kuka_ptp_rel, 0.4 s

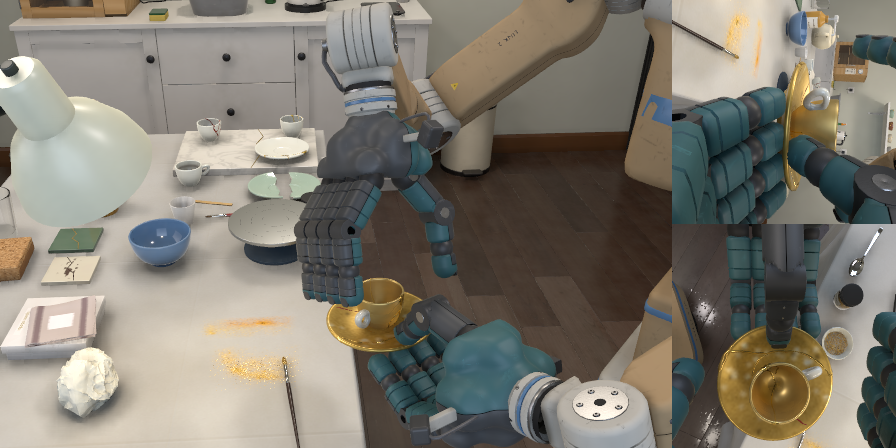R joints 29 39 108 64 -106 48, 542 -268 999, 24 37 -90, 94 -32 12, 133, tips 0 -80 181, 43 79 184, 14 79 184, -14 79 184, -43 79 184. L joints 59 -7 25 77 -83 80, 562 -214 925, -27 -92 -29, -8 -28 96, 0, tips 0 15 179, 43 -9 183, 14 -9 183, -14 -9 183, -43 -9 183. Torso joints 530. Camera 1091 134 1433, -66 -58 -48, -66 75 0

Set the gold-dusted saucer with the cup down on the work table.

R: PTP_REL {A1 1.67, A2 -2.73, A3 -1.23, A4 -3.11, A5 -3.84, A6 -1.40}
R: GRIP(141.4)
L: PTP_REL {A1 -0.04, A2 -0.06, A3 0.13, A4 -0.09, A5 0.05, A6 0.09}
